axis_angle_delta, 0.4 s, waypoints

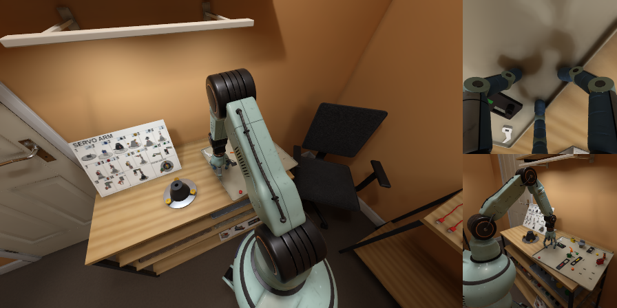R 425 -202 819, 1 -1 -100, 29 96 0, 59, tips 0 -38 147, 33 18 146, -33 19 147. Base. Head -48 48. Camera 22 151 1553, 45 -50 -74, -74 -67 0

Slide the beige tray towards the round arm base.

position: 1.0 1.4 -0.2; rotation: 0.08 0.07 -0.99 0.7; gripper: 6.0; thumb: 0.0 0.0 0.0; index: 0.0 0.1 0.1; middle: -0.1 0.1 0.0
base: 0.0 0.0 0.0
